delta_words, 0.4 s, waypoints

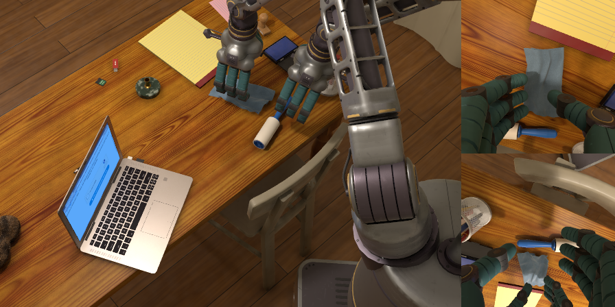R 242 1557 1208, -14 99 8, -43 1 -90, 89, tips 0 -60 232, 37 58 234, 0 57 235, -37 58 235. L 61 1599 1297, -1 100 1, 40 0 92, 39, tips 0 34 231, 37 -32 234, 0 -33 234, -37 -33 234. Camera 1679, 2 84 54, 100 -2 0

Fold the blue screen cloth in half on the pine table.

R away 1 open 1t500499500i500500500m500500500r500500500 L right 12 down 39 near 7 cw 3 close 4t500496500i500503500m500501501r500501501
